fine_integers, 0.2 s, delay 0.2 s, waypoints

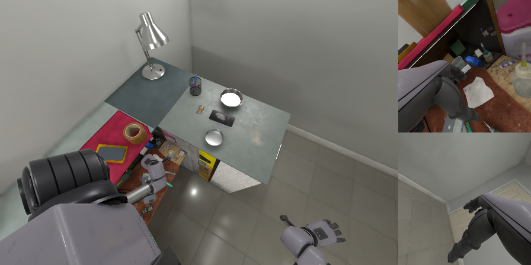R 534 -364 217, 26 -48 -84, 89 -21 40, 96, tips 15 -12 123, 26 105 124, 5 106 125, -16 106 122, -40 102 103. L 124 402 75, -1 2 -100, 18 -98 -3, 83, tips 15 0 125, 25 -97 126, 5 -100 126, -11 -40 66, -27 -38 59. Base. Camera 199 48 967, 28 34 -90, 78 -63 0
53424,-36424,21693,20769,15011,-1018,9600,1503,-1200,12308,2592,10546,12442,500,10623,12529,-1610,10622,12173,-3973,10204,10317,12358,40209,7479,-31042,-2761,84,8331,1493,-15,12494,2505,-9679,12605,500,-10013,12557,-1131,-4009,6590,-2708,-3776,5927,0,0,0

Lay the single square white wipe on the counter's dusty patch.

53437,-36463,21718,20855,15014,-934,9600,1500,-1194,12310,2592,10539,12445,500,10616,12531,-1610,10615,12175,-3972,10200,10320,12125,42007,5339,-31033,-3371,18,5448,1496,-1578,12444,2348,-8164,12539,500,-8222,12497,-1154,-4011,6518,-2742,-3786,5866,2,-18,2
